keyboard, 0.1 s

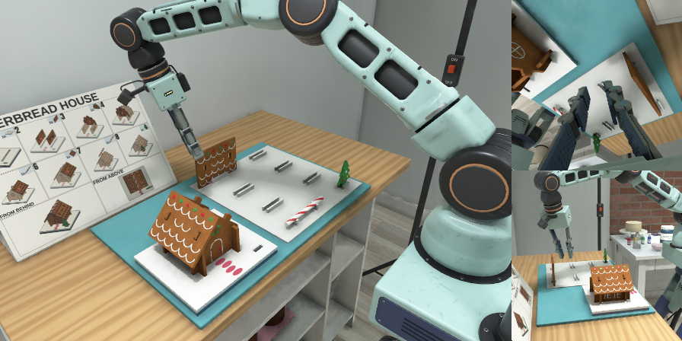R -151 407 793, 32 95 4, -41 10 91, 26. Base. Camera 579, -1 51 86, 100 2 0

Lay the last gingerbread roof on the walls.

> a3 w8 i2 q3 l1
